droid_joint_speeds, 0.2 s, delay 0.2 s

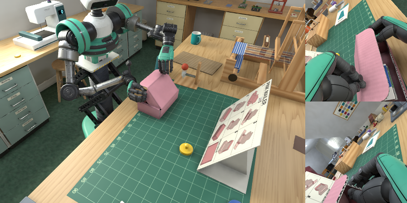R joints 24 34 -45 118 -56 -90 166, 541 -226 1003, 100 -2 2, -2 -100 4, 1, tips 15 37 124, 22 53 126, 4 54 123, -12 54 121, -28 51 109. L joints 82 14 -55 80 75 -79 -18, 549 -65 1056, 9 0 -100, -28 96 -2, 0, tips 15 -50 121, 24 -46 124, 4 -50 125, -12 -51 121, -28 -53 109. Torso joints 250. Base. Camera 979 -888 1615, -39 66 -64, 85 53 3

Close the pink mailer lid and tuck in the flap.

[-0.36, 0.60, 0.34, 0.46, 0.39, 0.21, -0.08, 0.75, 0.000, -0.050, 0.000, 0.002, 0.073, -0.001, 0.000, 0.059, 0.005, 0.000, 0.047, 0.000, -0.003, 0.070, 0.000, 0.00, -0.01, 0.00, -0.02, 0.00, 0.00, -0.01, 1.00, 0.000, 0.000, 0.000, 0.000, 0.000, 0.000, 0.000, 0.000, 0.000, 0.000, 0.000, 0.000, 0.000, 0.000, 0.000, 0.000, 0.000, 0.000, 0.00]
